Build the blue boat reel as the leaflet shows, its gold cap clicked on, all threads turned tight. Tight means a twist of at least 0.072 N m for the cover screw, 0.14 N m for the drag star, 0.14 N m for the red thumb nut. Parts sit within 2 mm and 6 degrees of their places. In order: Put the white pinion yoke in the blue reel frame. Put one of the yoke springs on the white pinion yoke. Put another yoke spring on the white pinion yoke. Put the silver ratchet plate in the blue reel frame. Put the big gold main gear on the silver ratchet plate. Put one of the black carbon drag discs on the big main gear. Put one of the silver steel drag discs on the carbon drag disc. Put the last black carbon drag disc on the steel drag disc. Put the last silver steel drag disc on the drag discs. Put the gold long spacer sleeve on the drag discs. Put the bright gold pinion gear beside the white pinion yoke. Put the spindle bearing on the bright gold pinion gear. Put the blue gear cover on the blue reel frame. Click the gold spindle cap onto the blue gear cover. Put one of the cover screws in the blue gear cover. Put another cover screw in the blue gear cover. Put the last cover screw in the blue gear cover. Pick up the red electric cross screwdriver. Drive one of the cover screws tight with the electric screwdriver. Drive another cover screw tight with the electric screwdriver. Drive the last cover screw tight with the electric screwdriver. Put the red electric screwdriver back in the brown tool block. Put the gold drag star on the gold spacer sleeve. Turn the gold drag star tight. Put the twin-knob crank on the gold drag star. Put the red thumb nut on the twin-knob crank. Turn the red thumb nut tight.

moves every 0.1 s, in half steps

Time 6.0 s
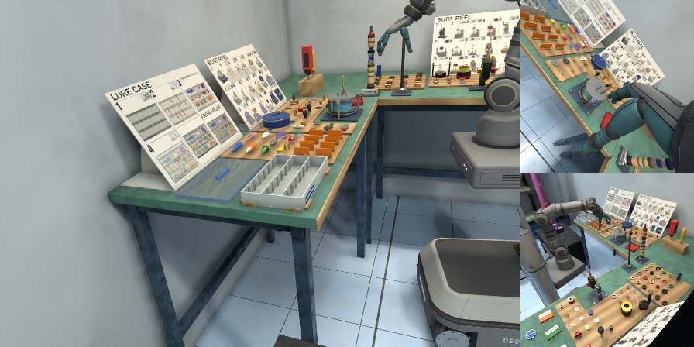C524 R616543586498600498404499528081t513490603i518589604m503589605e691510521

R498500501
R498496501
R498486501e500486500
R498472501e500472500
R498456501e500456500
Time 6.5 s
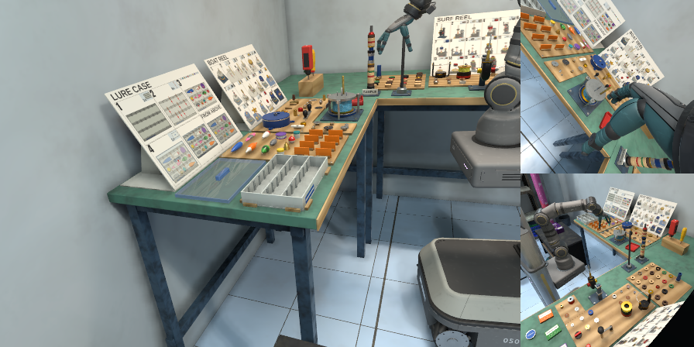C524 R615542586498600498404499528081t513490603i518589604m503589605e691509521

R498440501e500448500
R500432500e498444501
R500434500e498442501
R498440501e500442500
